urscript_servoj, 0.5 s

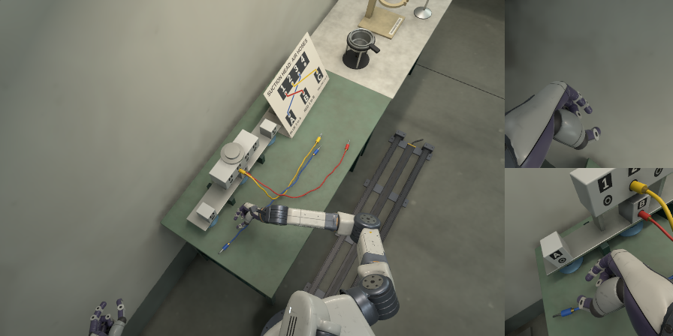R joints 42 30 -61 100 38 -50 94, 564 21 118, -5 77 -63, 95 -17 -27, 16, tips 15 25 125, 16 69 126, 6 43 74, -10 40 66, -21 39 60. L joints -37 71 99 142 70 -90 121, 363 434 568, 89 -30 -33, -31 -95 2, 15, tips 15 -25 124, 15 -68 125, 6 -44 74, -10 -40 66, -21 -39 60. Torso joints 749. Base. Camera 86 80 1549, 42 -14 -90, -44 -89 -7
servoj([0.7413, 0.5245, -1.0602, 1.7486, 0.6717, -0.8790, 1.6393]) # right
rq_move(212) # right
set_thumb([0.015, 0.025, 0.125]) # right
set_index([0.016, 0.069, 0.126]) # right
set_middle([0.006, 0.043, 0.074]) # right
set_ring([-0.010, 0.040, 0.066]) # right
set_little([-0.021, 0.039, 0.060]) # right
servoj([-0.6510, 1.2442, 1.7363, 2.4753, 1.2289, -1.5738, 2.1050]) # left
rq_move(214) # left
set_thumb([0.015, -0.025, 0.124]) # left
set_index([0.015, -0.068, 0.125]) # left
set_middle([0.006, -0.044, 0.074]) # left
set_ring([-0.010, -0.040, 0.066]) # left
set_little([-0.021, -0.039, 0.060]) # left
set_torso([0.749])
set_base([0.000, 0.000, 0.0000])

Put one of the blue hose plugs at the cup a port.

servoj([0.8341, 0.5588, -1.1931, 1.6498, 0.9354, -0.6498, 1.1796]) # right
set_thumb([0.015, 0.025, 0.124]) # right
set_index([0.016, 0.069, 0.125]) # right
set_middle([0.006, 0.044, 0.074]) # right
set_ring([-0.010, 0.041, 0.066]) # right
set_little([-0.021, 0.039, 0.059]) # right
servoj([-0.6514, 1.2432, 1.7356, 2.4755, 1.2282, -1.5729, 2.1046]) # left
set_little([-0.021, -0.039, 0.059]) # left
set_base([0.000, 0.000, -0.0002])
